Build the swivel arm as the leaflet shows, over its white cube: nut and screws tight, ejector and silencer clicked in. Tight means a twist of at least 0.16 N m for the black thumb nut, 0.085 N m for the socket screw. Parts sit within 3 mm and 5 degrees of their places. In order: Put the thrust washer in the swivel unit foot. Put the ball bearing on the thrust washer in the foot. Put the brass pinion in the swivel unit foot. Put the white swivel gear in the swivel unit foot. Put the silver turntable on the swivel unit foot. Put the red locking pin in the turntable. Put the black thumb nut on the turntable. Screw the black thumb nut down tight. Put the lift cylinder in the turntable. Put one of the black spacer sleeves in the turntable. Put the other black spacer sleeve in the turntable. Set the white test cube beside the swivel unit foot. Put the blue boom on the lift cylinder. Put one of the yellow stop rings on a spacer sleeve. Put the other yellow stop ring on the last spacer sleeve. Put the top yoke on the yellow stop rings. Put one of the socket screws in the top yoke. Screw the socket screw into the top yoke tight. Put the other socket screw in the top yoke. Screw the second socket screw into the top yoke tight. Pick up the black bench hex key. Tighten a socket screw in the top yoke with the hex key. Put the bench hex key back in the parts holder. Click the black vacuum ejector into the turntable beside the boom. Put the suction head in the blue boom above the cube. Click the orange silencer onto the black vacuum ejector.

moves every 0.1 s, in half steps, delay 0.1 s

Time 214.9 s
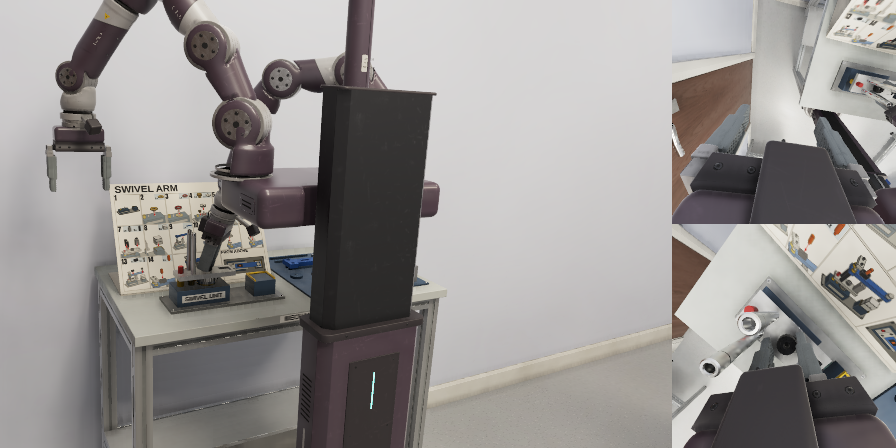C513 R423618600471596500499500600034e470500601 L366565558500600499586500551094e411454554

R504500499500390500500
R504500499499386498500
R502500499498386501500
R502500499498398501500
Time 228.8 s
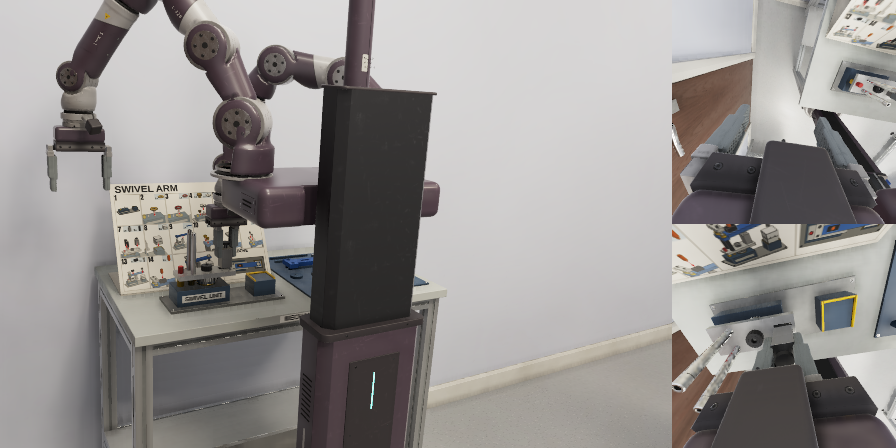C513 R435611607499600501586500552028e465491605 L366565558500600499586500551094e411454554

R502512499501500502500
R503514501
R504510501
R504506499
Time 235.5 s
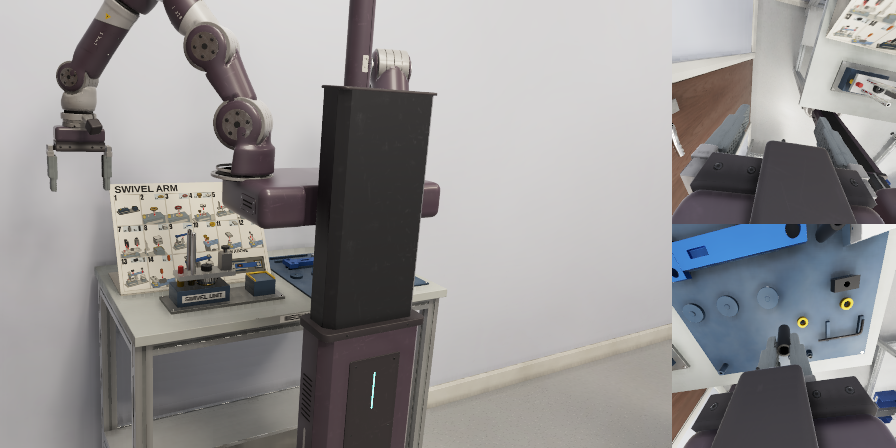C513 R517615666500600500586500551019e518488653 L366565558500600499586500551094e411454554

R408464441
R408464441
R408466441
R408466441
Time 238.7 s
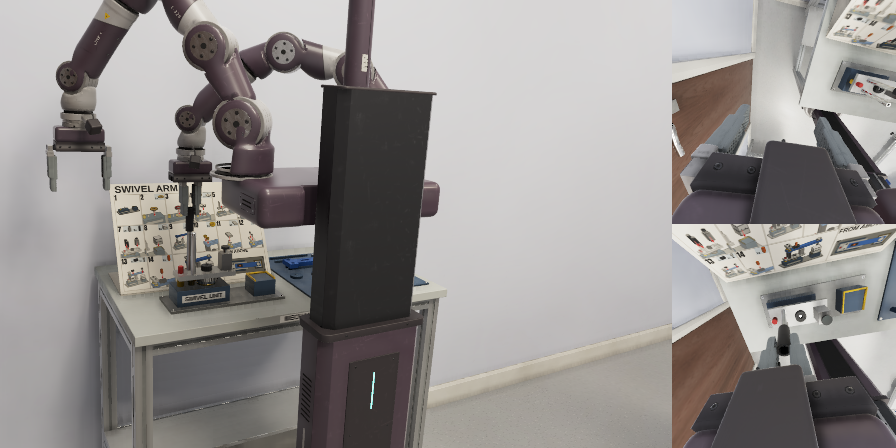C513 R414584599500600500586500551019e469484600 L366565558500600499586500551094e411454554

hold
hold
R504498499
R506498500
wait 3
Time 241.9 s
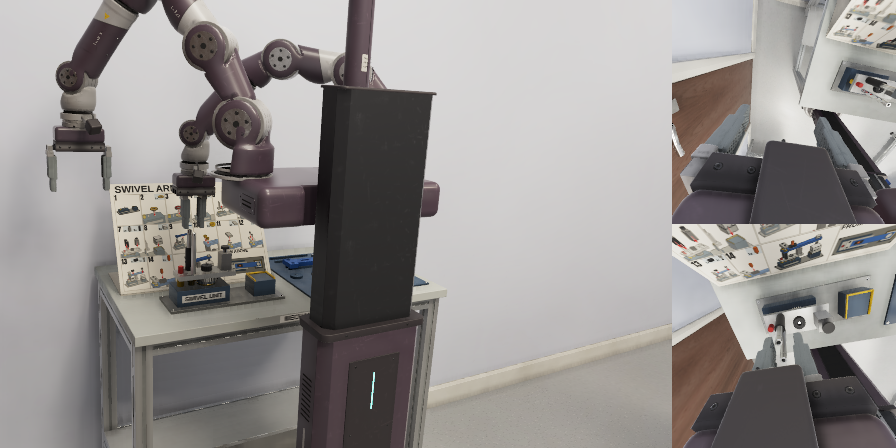C513 R417591602499600500587501549028e468486601 L365565558500600499586500551094e411454554

R584510579499528498500
R584518579501528497500
R584520577501528497500
R585520574502528499500
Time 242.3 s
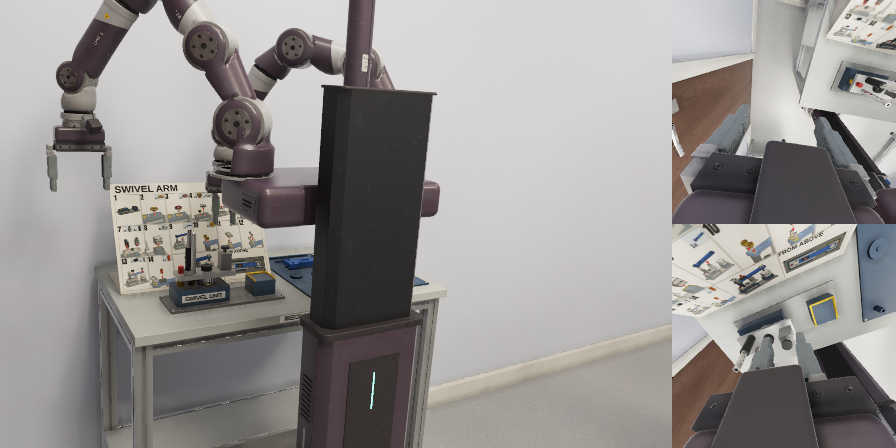C513 R434593619499600500595501530034e476480611 L366565558500600499586500551094e411454554

R585520574502528499500
R586522576502528499500
R584522579502528499500
R584522579501528497500
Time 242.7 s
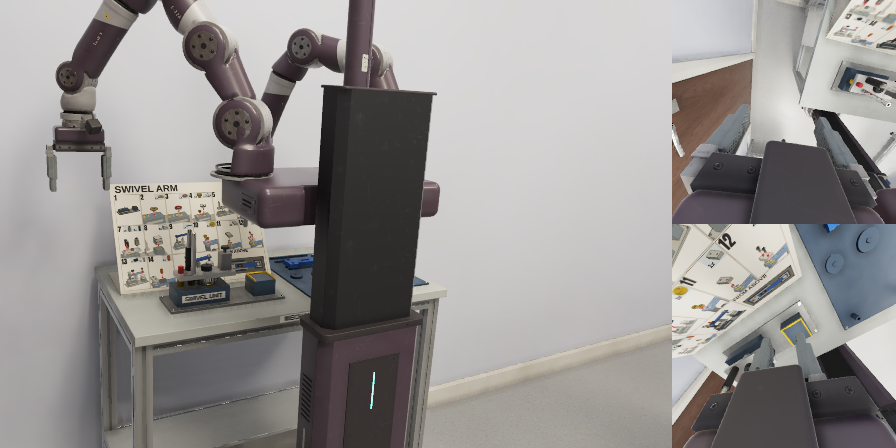C513 R451598635499600500600501510034e482479622 L365565558500600499586500551094e411454554

R584520577501526497500
R586522576502526499500
R583520575502528499500
R584520577502528499500
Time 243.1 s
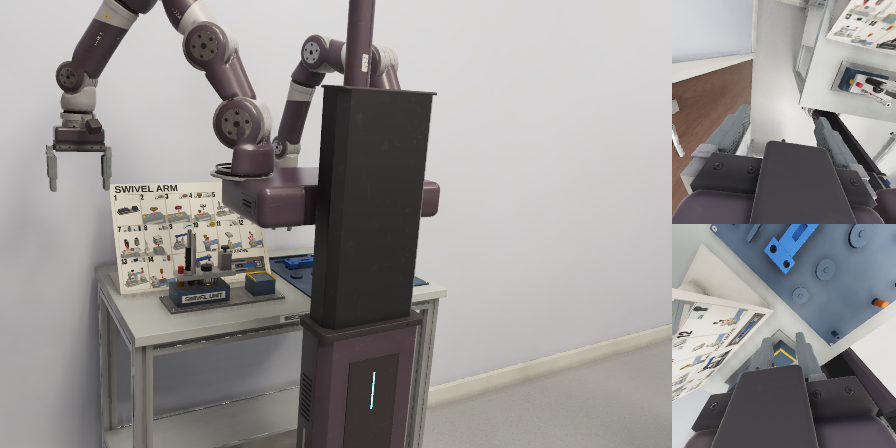C513 R469603653500600500599500490034e491481636 L365565558500600499586500551094e411454554

R586522578501528497500
R586522576501528497500
R584522577502528499500
R586522576502528499500
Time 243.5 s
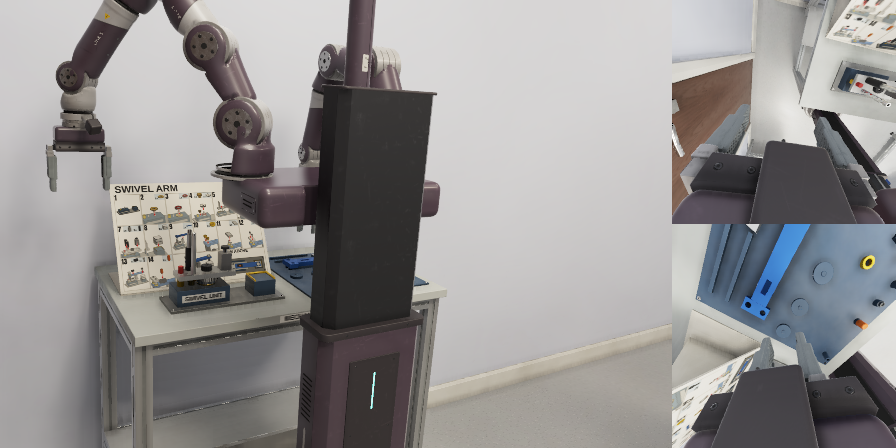C513 R486607669500600499595500469034e501485649 L365565558500600499586500551094e411454554

R586520576502528499500
R584520579502528499500
R584522577501526497500
R584522579501528497500
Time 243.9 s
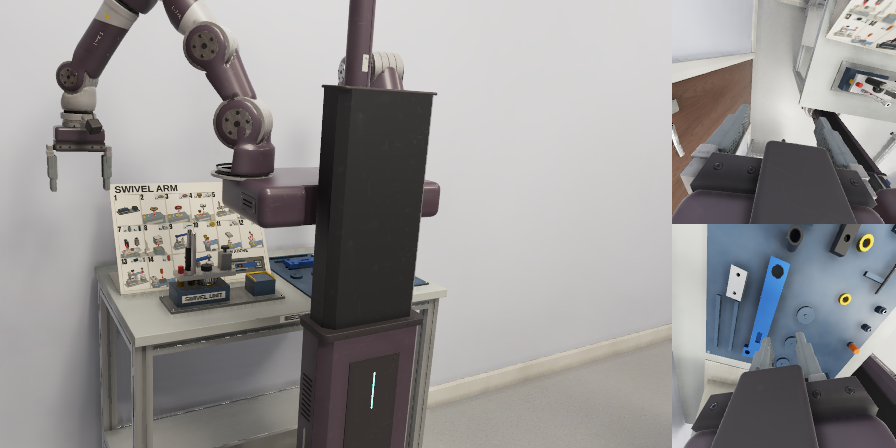C513 R505613689499600499585500448034e517494662 L366565558500600499586500551094e411454554

R581522576502528499500
R574528566504524499500
R561532553504518499500
R534524531502510499500
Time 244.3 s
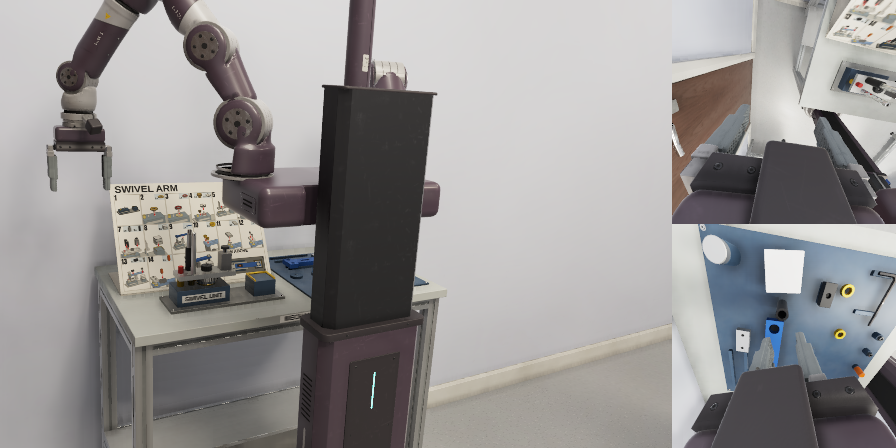C513 R521619704499600499574500433034e528503669 L366565558500600499586500551094e411454554

R511514509
R503506501
hold
hold
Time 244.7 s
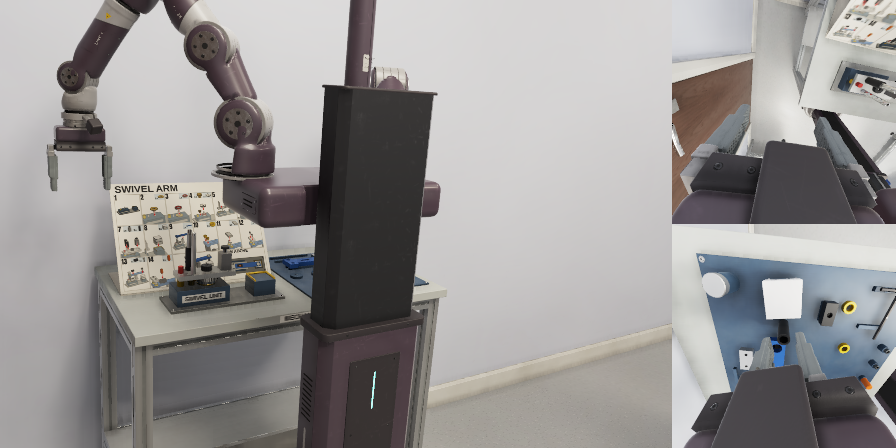C513 R524622707499600499572500431034e529506670 L366565558500600499586500551094e411454554

hold
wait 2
R499498498
hold
hold
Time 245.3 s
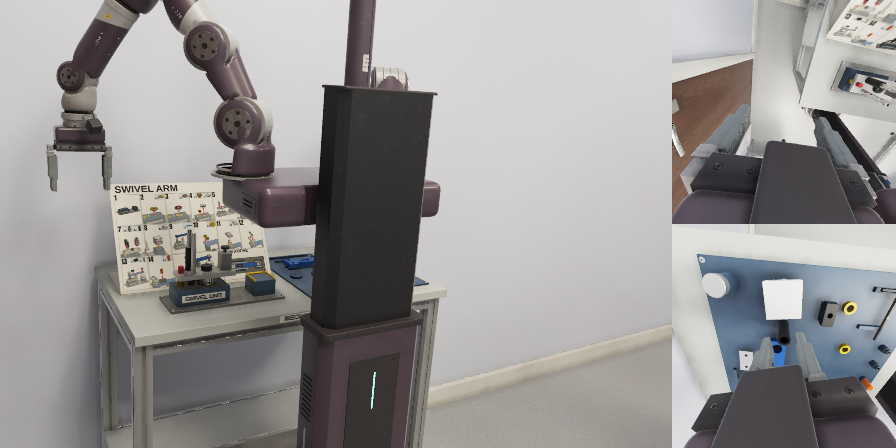C513 R524622707500600500572500431034e528506670 L366565558500600499586500551094e411454554

hold
R499506498
R499514498
R499520498
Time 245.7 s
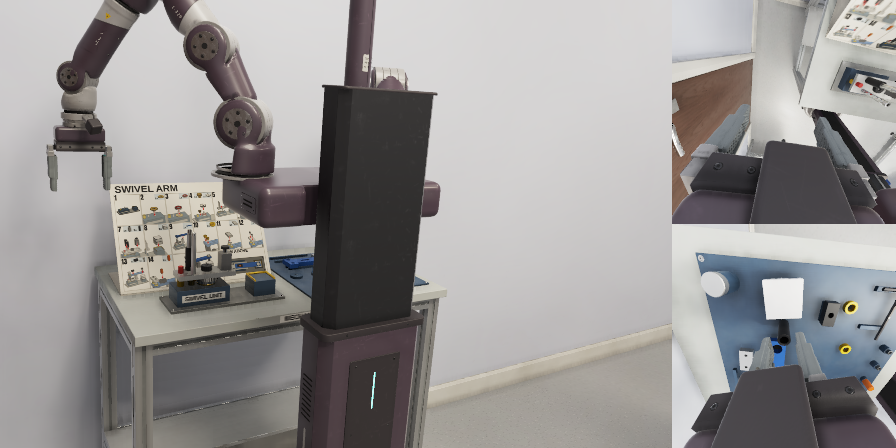C513 R523624706500600500572500431034e528507670 L366565558500600499586500551094e411454554

R501522497
R501522497
R502518499
R501510497
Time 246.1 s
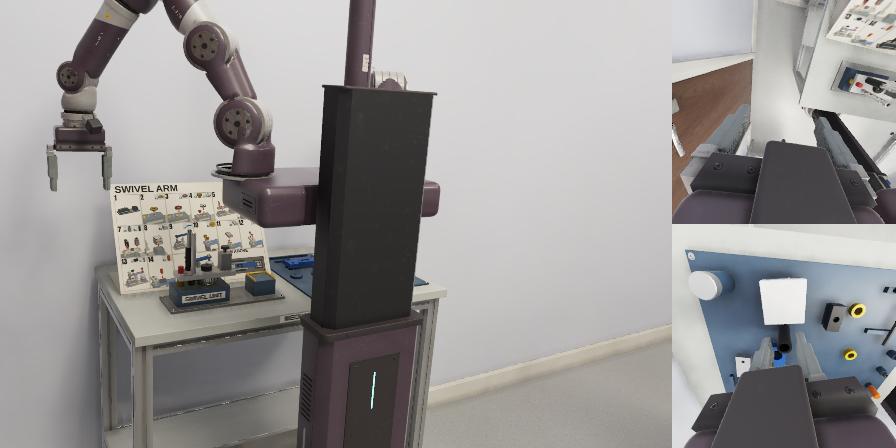C513 R523628706500600500572500431034e528510671 L366565558500600499586500551094e411454554

hold
hold
R500498500500500500481
hold
hold
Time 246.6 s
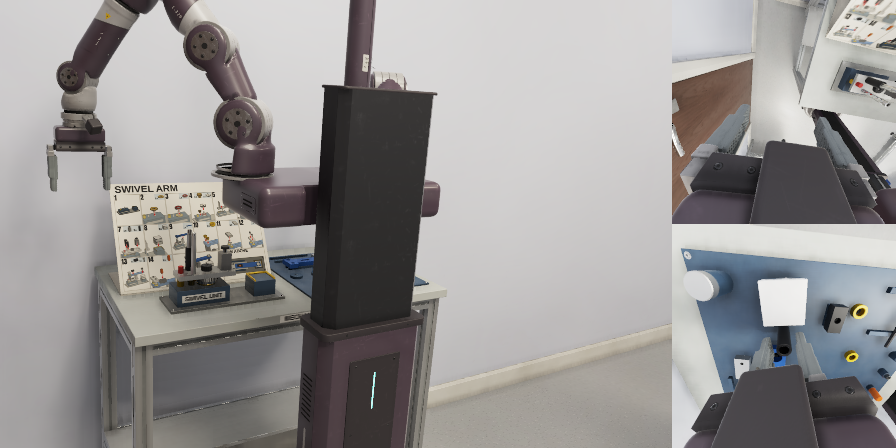C513 R523629706500600500572500431032e528512671 L366565558500600499586500551094e411454554

hold
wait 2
R501474497
R498450494
R478446472500492500500
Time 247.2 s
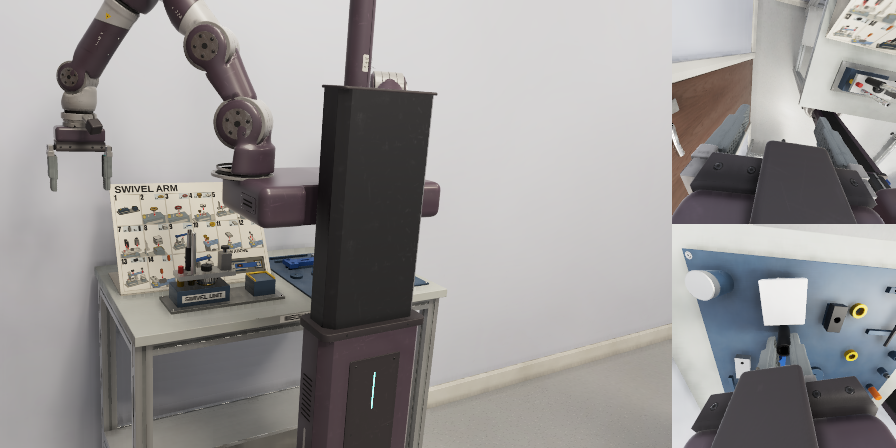C513 R523627706500600500572500431019e528510670 L366565558500600499586500551094e411454554

R454456448499484498500
R437464433499478498500
R430468425498476501500
R428470421499474503500
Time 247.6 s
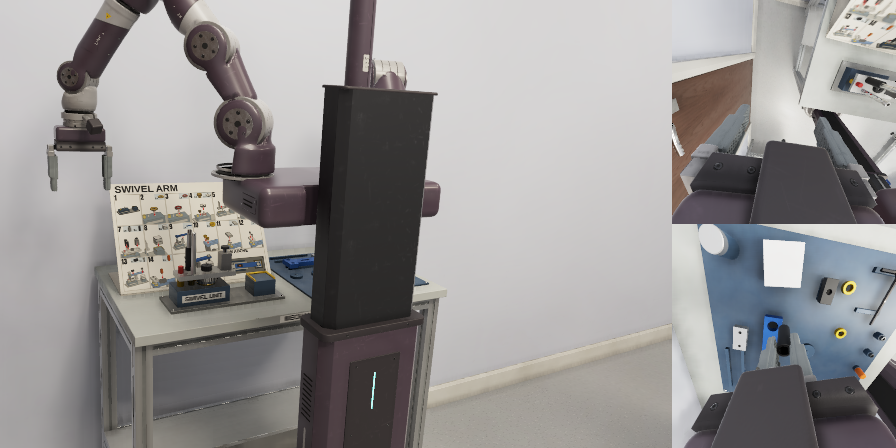C513 R513616695501600501580500441019e519495663 L366565558500600499586500551094e411454554

R428470421499474503500
R428470421498474501500
R428470421498474501500
R429468423498474501500
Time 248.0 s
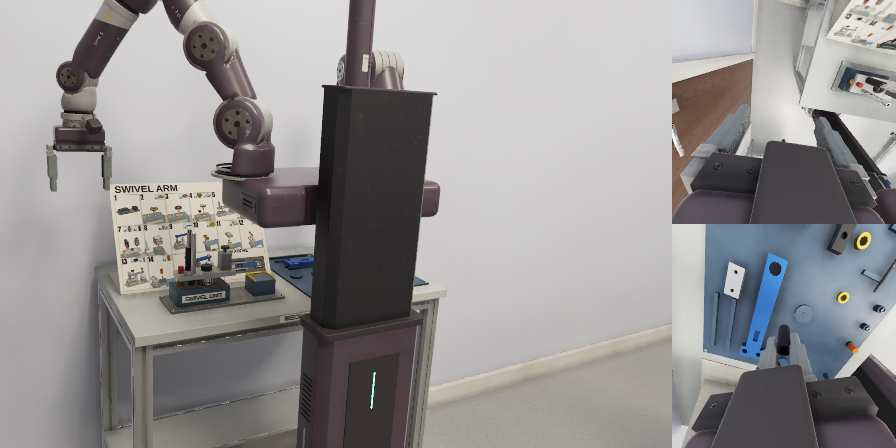C513 R497610678501600501590500457019e507487653 L366565558500600499586500551094e411454554

R430470420496474501500
R430470420498474501500
R428470421499474503500
R429470423497476503500
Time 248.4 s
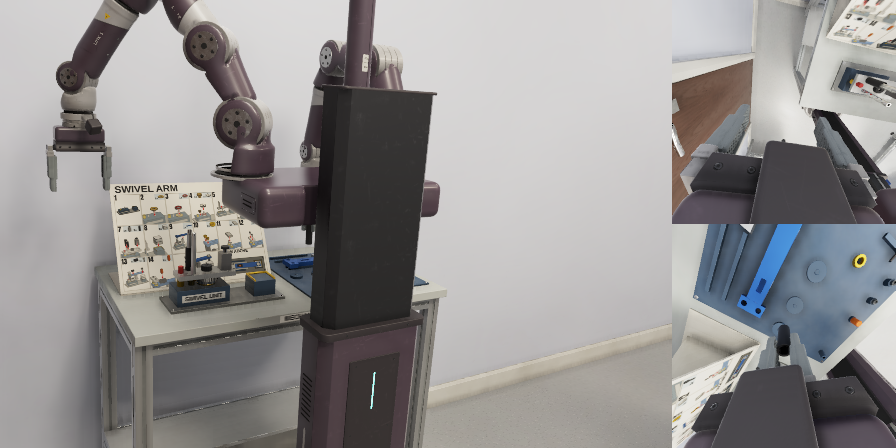C513 R482603661501600501597499476019e497480640 L365565558500600499586500551094e411454554

R428468421496474501500
R428468421498474501500
R428470421498474501500
R431470422498474501500
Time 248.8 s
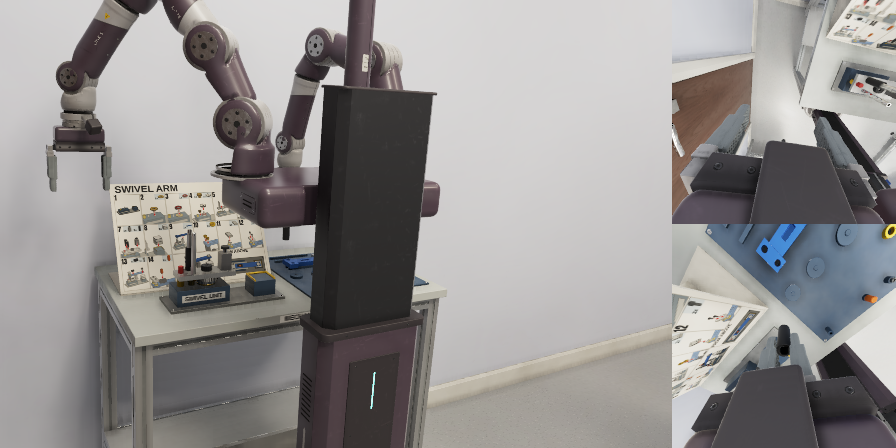C513 R466597644501600501600499495019e489475627 L365565558500600499586500551094e411454554

R431470422499476503500
R429468423497476503500
R427468424496474501500
R428470421498474501500
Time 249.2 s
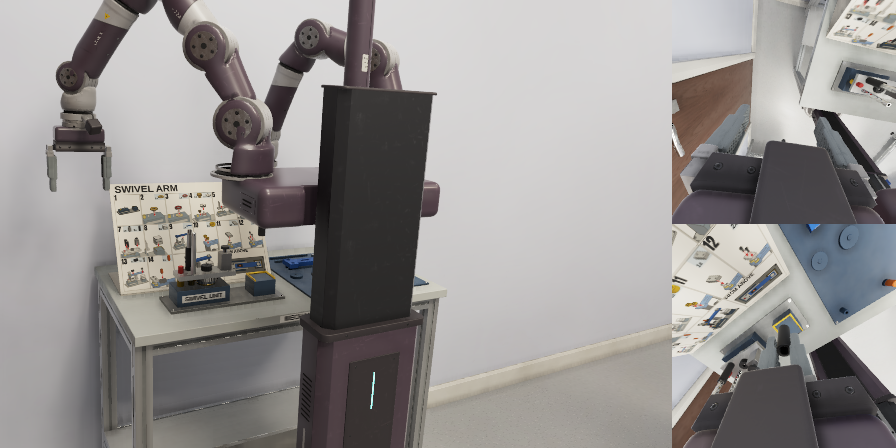C513 R452591629500600501599500511019e485473617 L365565558500600499586500551094e411454554

R428470421498474501500
R428468421498474501500
R429468423498474501500
R429468423499474503500
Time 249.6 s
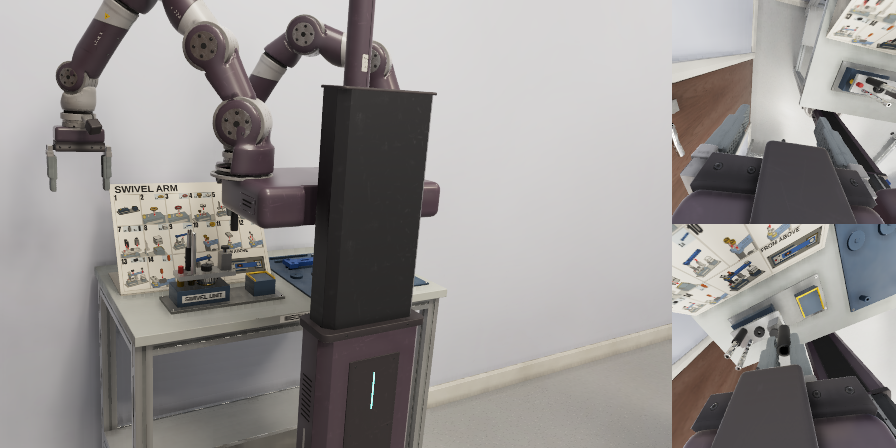C513 R437585612501600501595499530019e480473607 L365565558500600499586500551094e411454554

R431472424499476503500
R438482431498478501500
R448494442498480501500
R469508466
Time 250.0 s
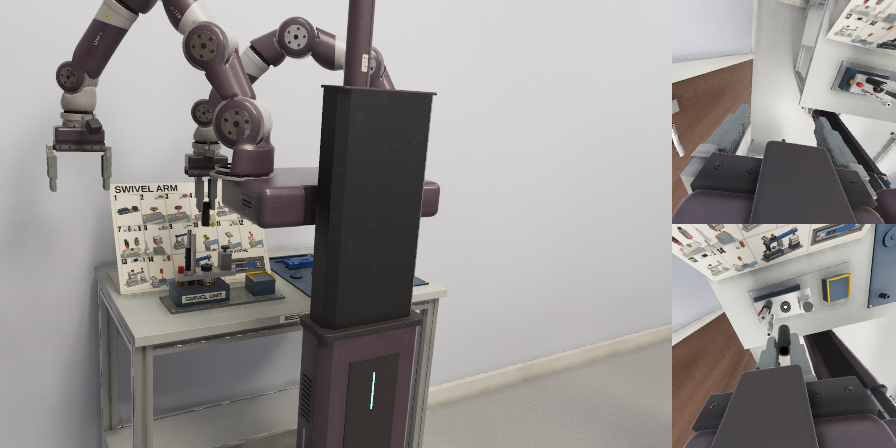C513 R421579595501600500587499549019e473477596 L366565558500600499586500551094e411454554

R490514489499496503500
hold
hold
hold
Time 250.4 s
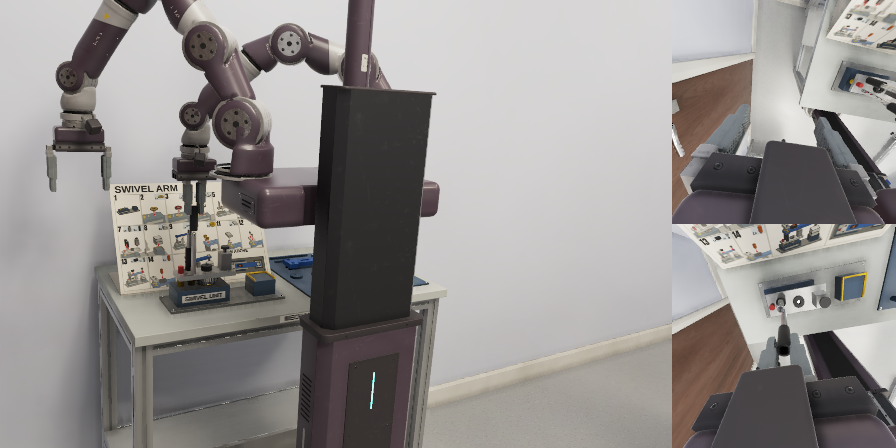C513 R418581592500600500586500552019e472479596 L366565558500600499586500551094e411454554

hold
R504506499
R504510499
R504512501
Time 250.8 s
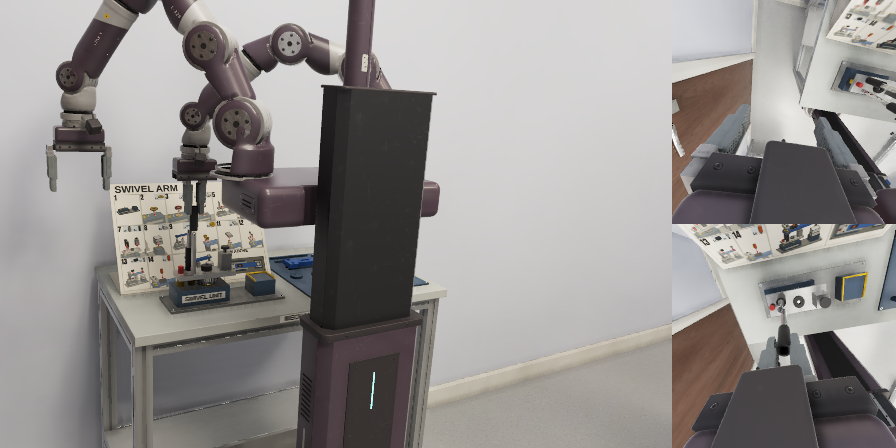C513 R418582592500600500586500552019e471480596 L365565558500600499586500551094e411454554

R503510501
R502506499
hold
hold
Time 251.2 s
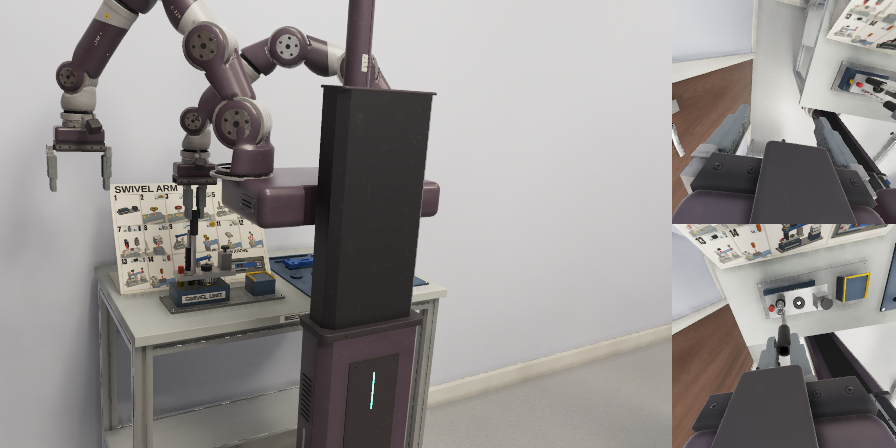C513 R418584592500600500586500552019e471481596 L365565558500600499586500551094e411454554

hold
hold
hold
R504498501
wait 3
R504516501
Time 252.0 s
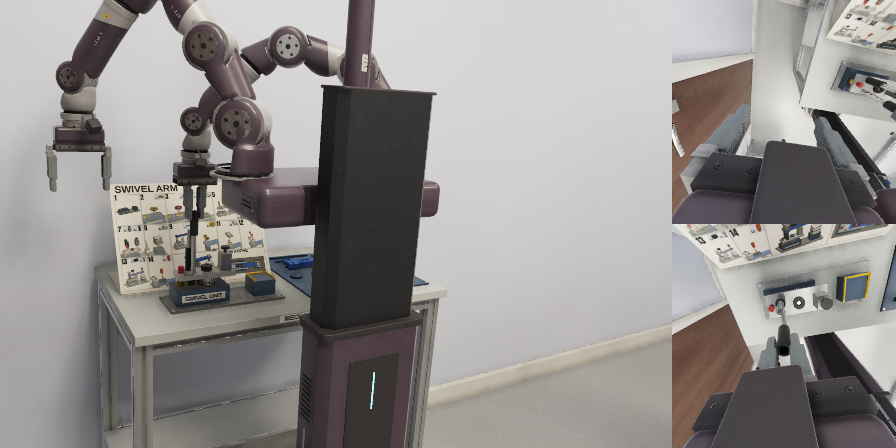C513 R418584592500600500586501552019e471481596 L365565558500600499586500551094e411454554

R504534501
R504546501
R502550499
R503552501
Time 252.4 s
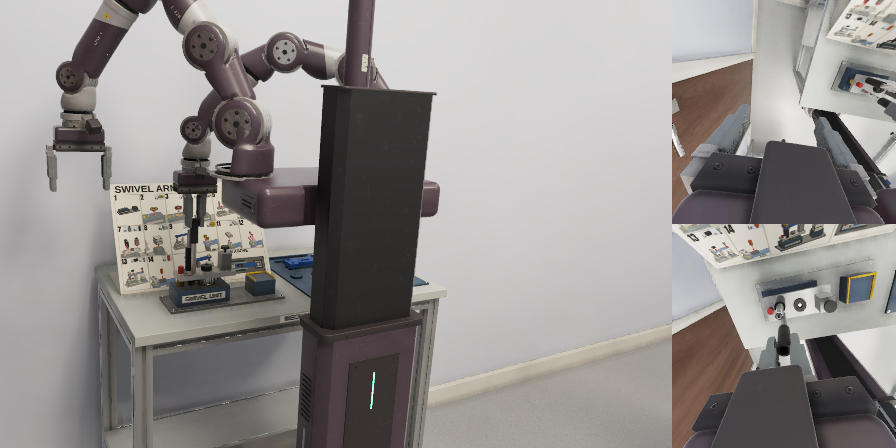C513 R418591592500600500586500552019e469485596 L365565558500600499586500551094e411454554

R504554501500500500500
R504554501
R504550501
R504542499
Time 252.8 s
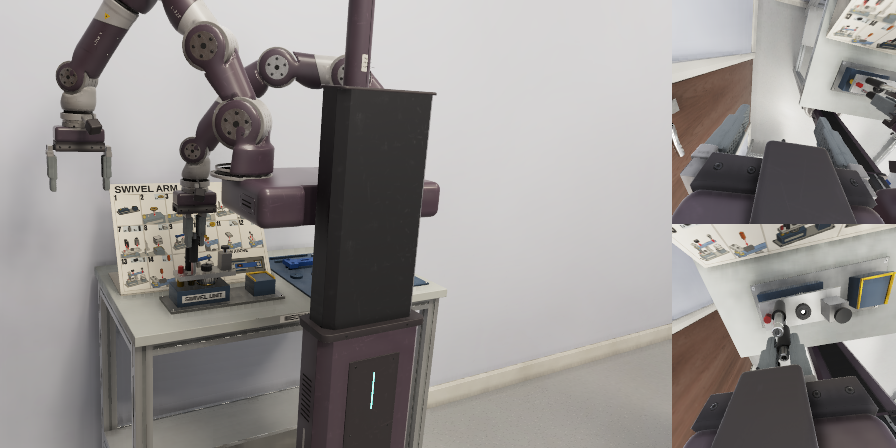C513 R418603592500600500586500552019e465493596 L365565558500600499586500551094e411454554

R504530501
R504514501
hold
hold
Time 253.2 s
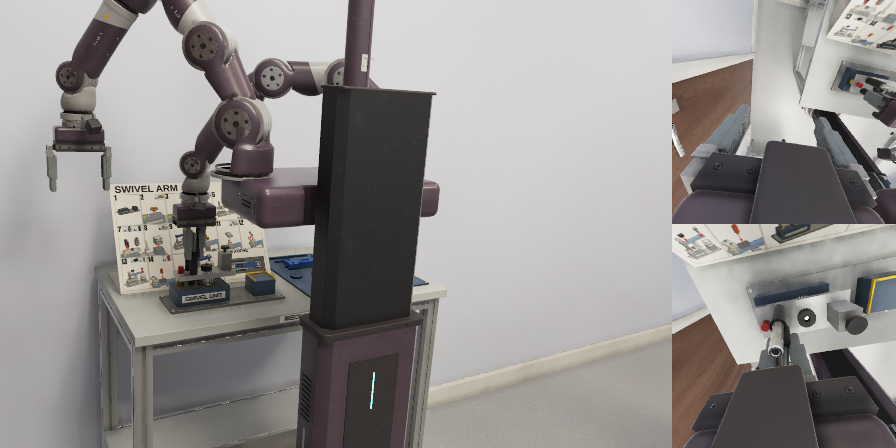C513 R418609592500600500586500552019e463498595 L365565558500600499586500551094e411454554

R504502501500500500515
R504502501500500500509
hold
hold
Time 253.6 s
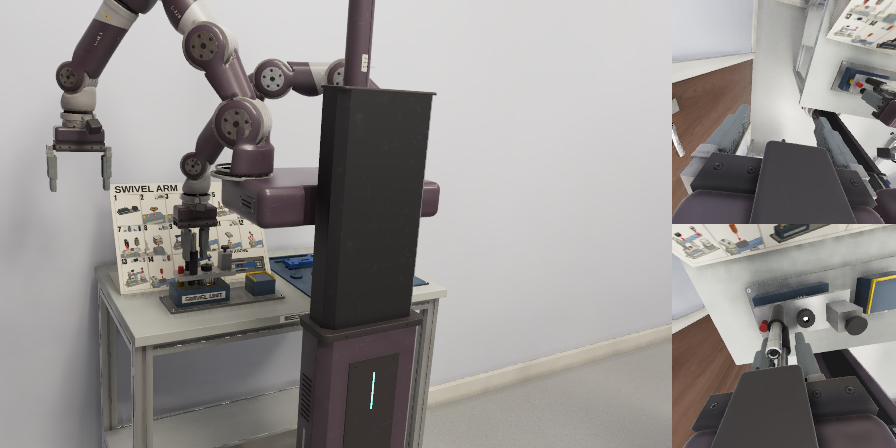C513 R419610592500600500586500552028e463499595 L366565558500600499586500551094e411454554

R501480497
R502454499
R502428499
R502412499
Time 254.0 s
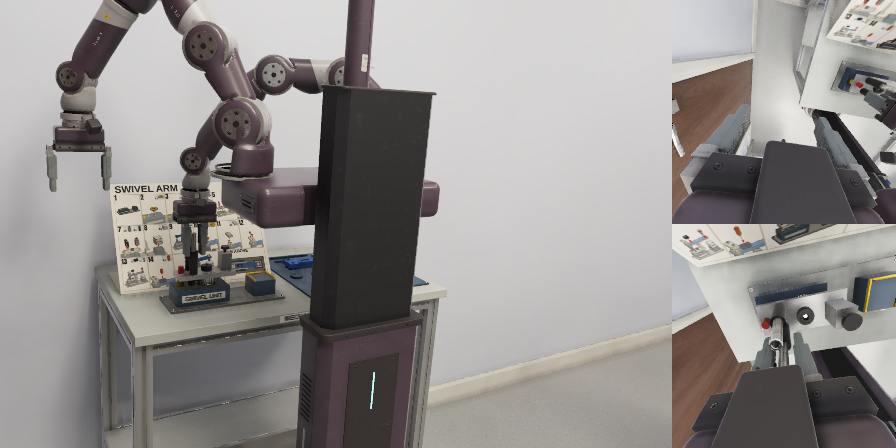C513 R418604592500600500586501552028e466492596 L365565558500600499586500551094e411454554

R519424517
R547454545
R570484567501498497536
R577502577
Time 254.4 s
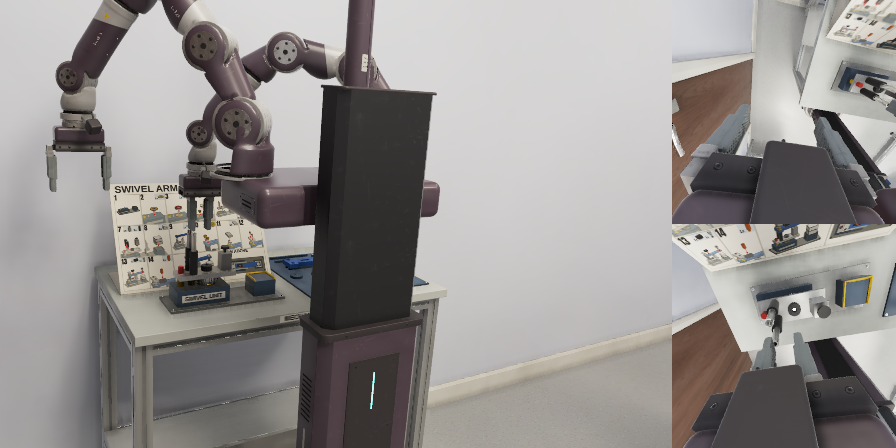C513 R423591596499600500586501552028e471482598 L365565558500600499586500551094e411454554

R577512577500498500500
R577516577500498500500
R579518576501498497500
R579520574501498497500
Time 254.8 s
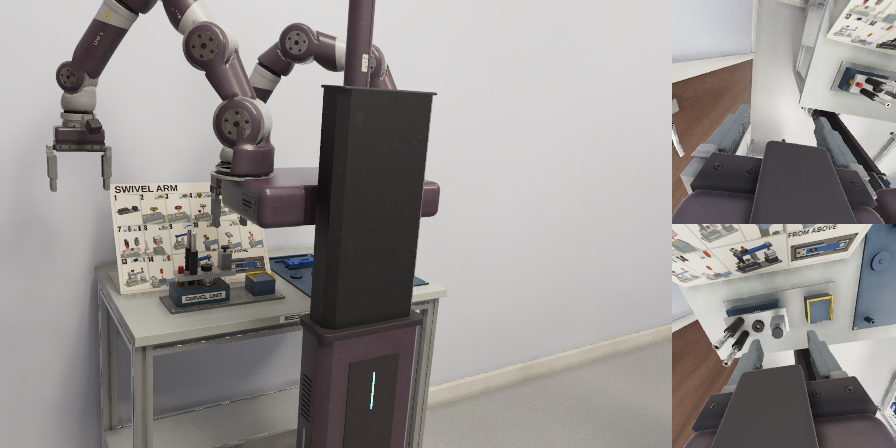C513 R440593616499600499585501553064e479477611 L366565558500600499586500551094e411454554

R577522575502498499500
R579522576502498499500
R579520576501498497500
R577520577501498497500
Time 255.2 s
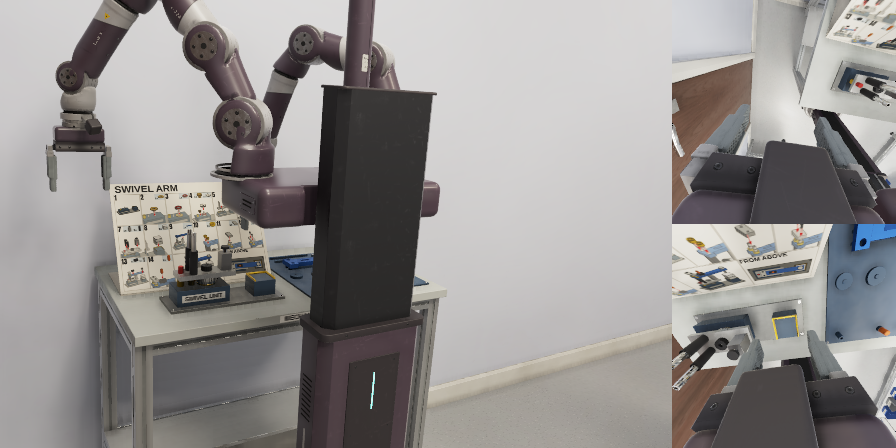C513 R456598632499600499584501555064e485477623 L365565558500600499586500551094e411454554

R579520576502498499500
R579520576502498499500
R577520575
R579522576503498497500
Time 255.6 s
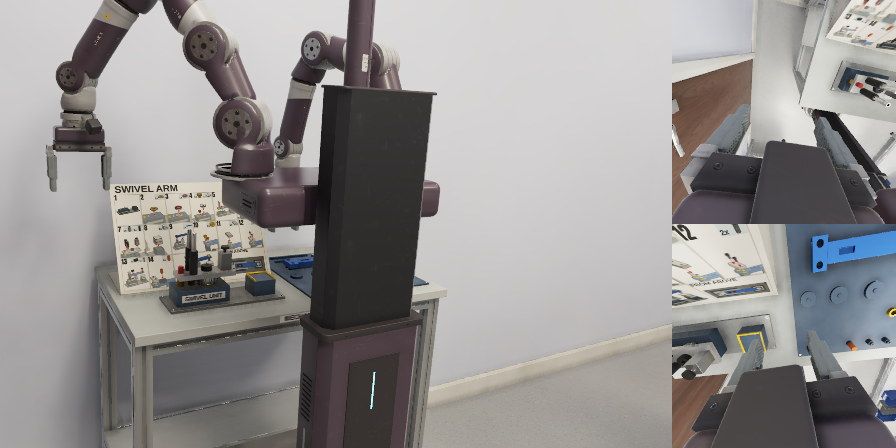C513 R470602647499600499583501556064e490479633 L365565558500600499586500551094e411454554

R579520576
R577520577502498499500
R579520574
R579520574502498499500
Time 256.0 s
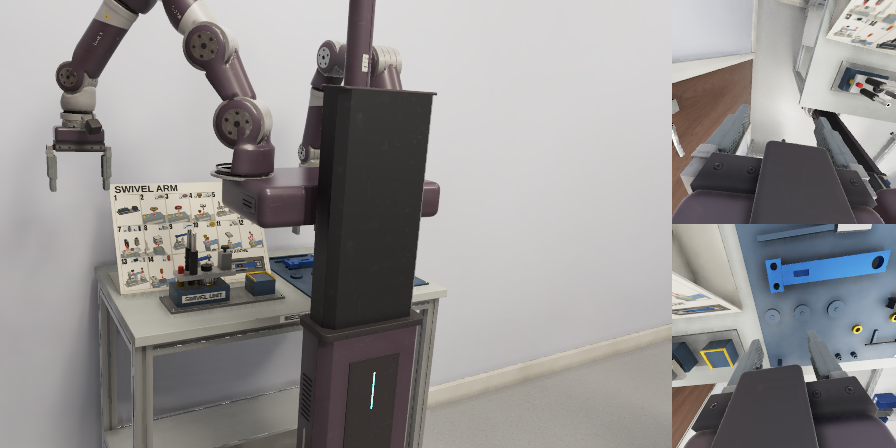C513 R488607666499600499582501557064e503484649 L365565558500600499586500551094e411454554

R579520576
R579520576501498497500
R579520576
R579522574501498497500
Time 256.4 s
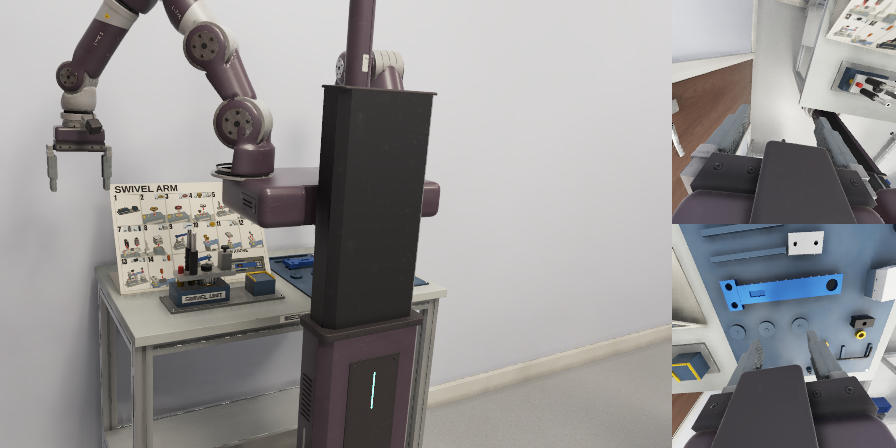C513 R502611681499600499581501559064e512489657 L366565558500600499586500551094e411454554

R577520575
R577520575502498499500
R579520576
R577522575502498499500
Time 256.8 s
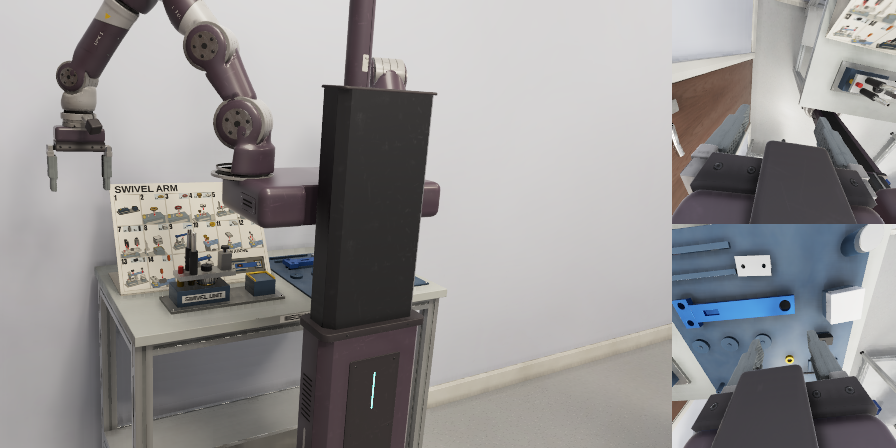C513 R520616699499600499580501560064e527499668 L366565558500600499586500551094e411454554

R572524568
R560530557502498499500
R543528540
R520520516
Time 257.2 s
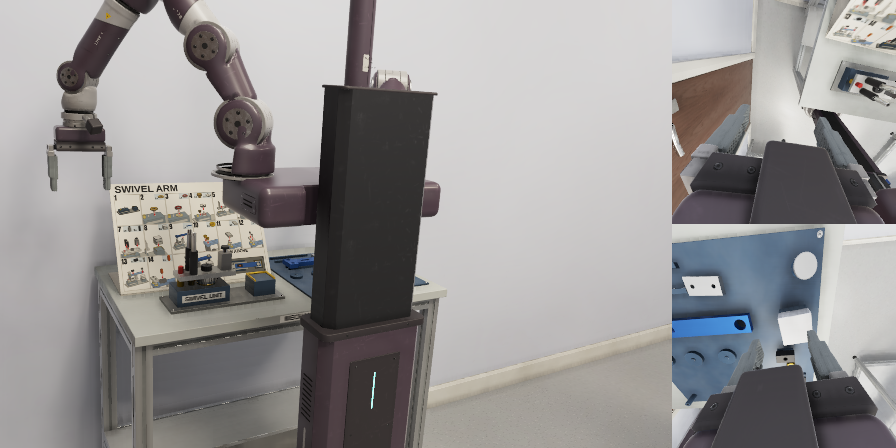C513 R532621713499600499579502561064e534508672 L366564558500600499586500551094e411454554

R505510502
hold
hold
hold
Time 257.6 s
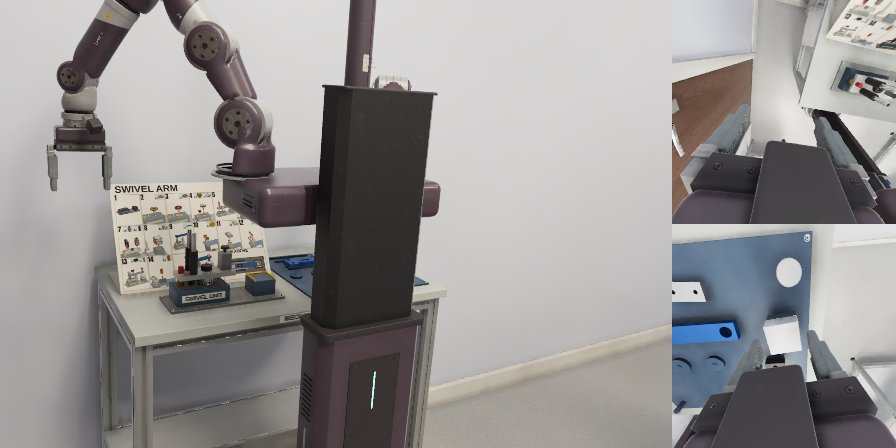C513 R534624715499600499579501561064e536512673 L366565558500600499586500551094e411454554

hold
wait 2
R499498498
hold
hold
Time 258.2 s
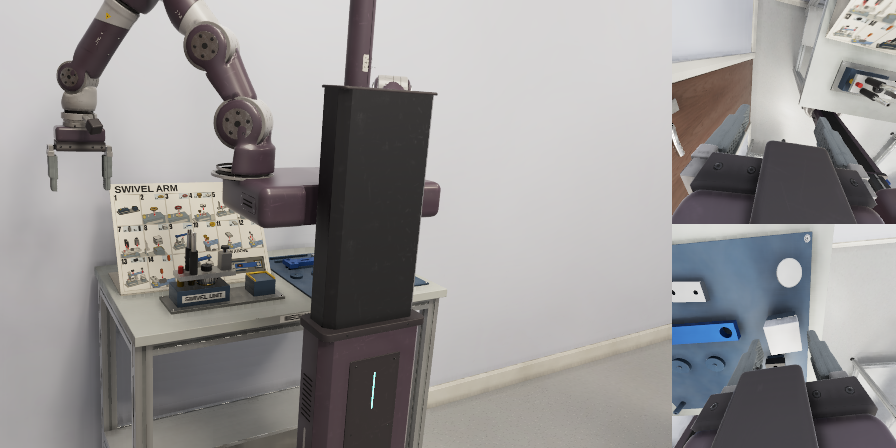C513 R534624715499600500579501561064e536512673 L366565558500600499586500551094e411454554

hold
R501508497
R499516496
R499522496
R501524497
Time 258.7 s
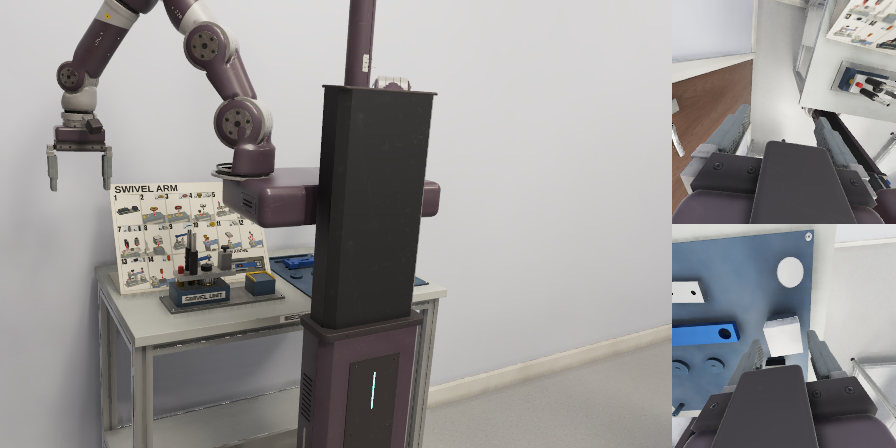C513 R534626715499600500579501561064e535513673 L366565558500600499586500551094e411454554

R502524499
R502518499502500499500
R501510497
hold
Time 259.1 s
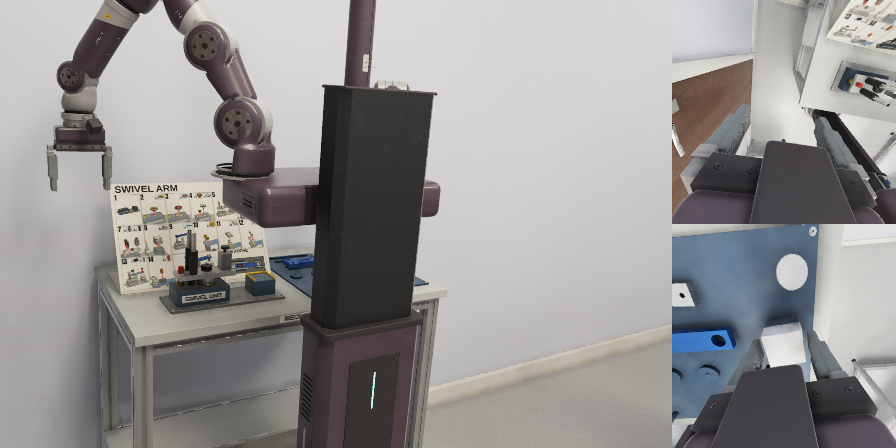C513 R534632715500600500579500561064e535518673 L366565558500600499586500551094e411454554

hold
R501498497500500500481
hold
R500500500
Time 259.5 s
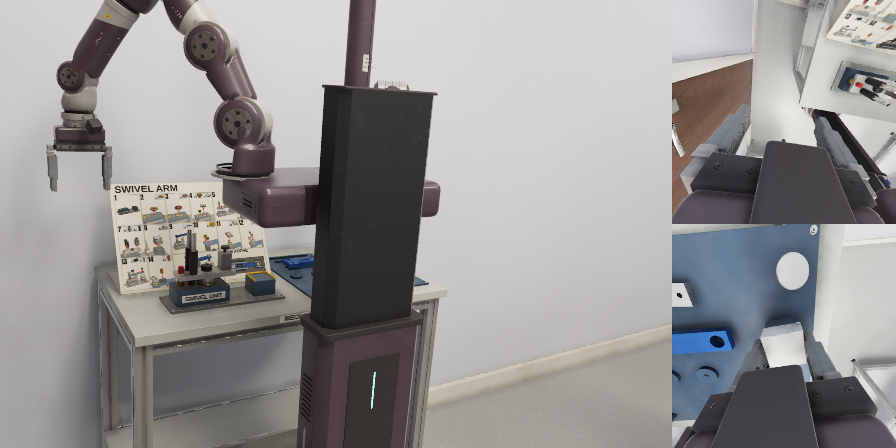C513 R534632714500600500579500561050e535518673 L366565558500600499586500551094e411454554

hold
hold
R502500499500500500494
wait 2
R501484497
R498468494500498500500
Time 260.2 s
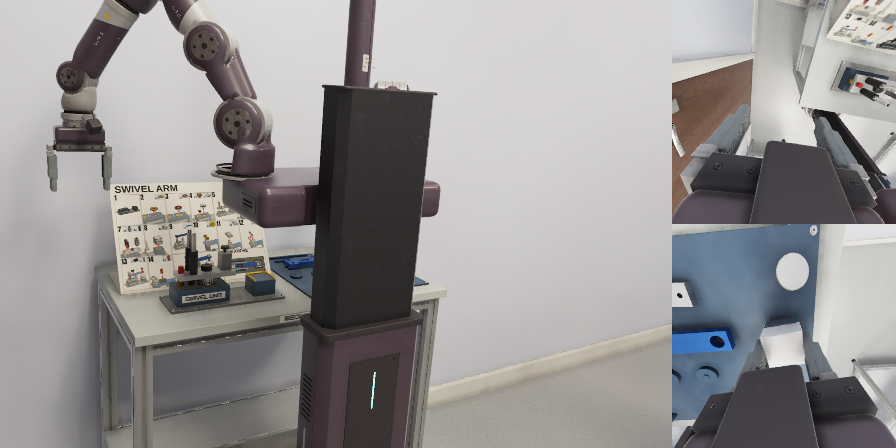C513 R534632715500600500579500561050e535518673 L366565558500600499586500551094e411454554

R479460476500488500500
R459460449500478500500
R442466429500470500500
R434476419500464500500
